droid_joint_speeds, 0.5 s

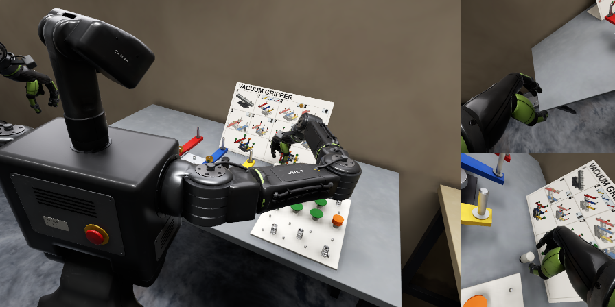R joints 80 56 -82 73 102 -54 -32, 591 -325 70, 3 -1 -100, 74 68 2, 23, tips 15 20 124, 15 74 125, 6 43 74, -10 40 66, -21 39 60. L joints 85 104 -51 124 96 -83 23, 328 421 265, 0 0 -100, -100 0 0, 42, tips 15 -19 124, 23 -76 125, 6 -76 125, -10 -40 66, -21 -39 59. Torso joints 405. Base. Camera -358 -343 660, 83 18 -53, 25 -97 6

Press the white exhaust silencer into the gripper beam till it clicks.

[-0.01, -0.02, 0.00, -0.03, 0.01, -0.02, 0.05, 0.76, 0.000, 0.000, 0.000, 0.000, 0.000, 0.000, 0.000, 0.000, 0.000, 0.000, 0.000, 0.000, 0.000, 0.000, 0.000, 0.00, 0.00, 0.00, 0.00, 0.00, 0.00, 0.00, 0.56, 0.000, 0.000, 0.000, 0.000, 0.000, 0.000, 0.000, 0.000, 0.000, 0.000, 0.000, 0.000, 0.000, 0.000, 0.000, 0.000, 0.000, 0.000, 0.000]
